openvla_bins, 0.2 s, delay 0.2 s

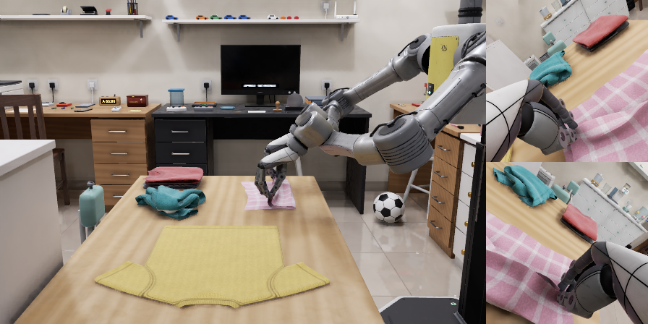R 113 42 1641, -5 97 24, -100 -7 7, 0, tips 18 45 133, 24 60 135, 7 61 135, -11 55 131. L 81 90 1418, -7 97 24, 100 7 0, 0, tips 18 -46 133, 25 -58 135, 6 -58 134, -12 -54 131. Base. Camera 1222, 0 -97 -24

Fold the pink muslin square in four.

128 120 126 129 119 147 0 128 128 128 128 128 128 128 128 128 128 128 128 128 121 125 127 120 147 0 128 128 128 128 128 128 128 128 128 128 128 128 128 128 128
